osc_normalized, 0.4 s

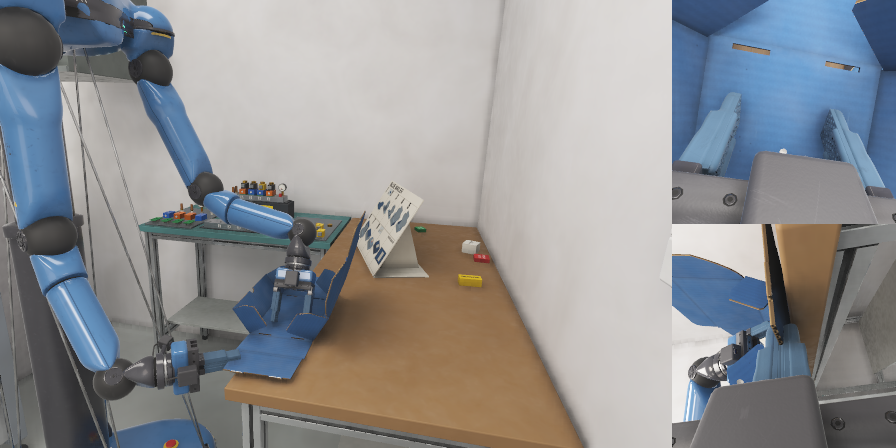R 438 -199 7, 88 48 -2, 0 -4 -100, 2. L 527 -36 20, -4 -50 -86, -100 9 0, 70. Base. Camera 706 -943 507, -8 96 -25, 100 9 3

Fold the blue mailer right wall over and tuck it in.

[0.005, 0.008, 0.110, -0.277, 0.031, 0.001, 1.00, 0.000, 0.000, 0.000, 0.000, 0.000, 0.000, -0.50, 0.000, 0.000, 0.000]
